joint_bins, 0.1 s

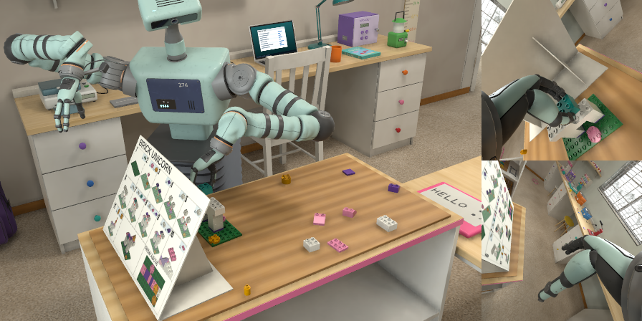R joints 121 73 -77 116 -127 98 -137, 515 -152 331, 3 0 -100, 100 0 3, 81, tips 13 -10 103, 18 89 104, 3 89 105. L joints 45 67 -26 127 93 -80 36, 467 184 127, 3 -1 -100, -68 73 -3, 28, tips 13 -18 104, 20 -58 105, 6 -58 105. Torso joints 172. Base. Camera 1596 545 797, -87 -20 -45, -20 98 -4

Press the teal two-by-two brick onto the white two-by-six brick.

128 128 128 128 128 128 128 255 128 128 128 128 128 128 128 128 128 125 126 127 127 124 130 126 41 128 128 128 128 128 128 128 128 128 128 128 128 128
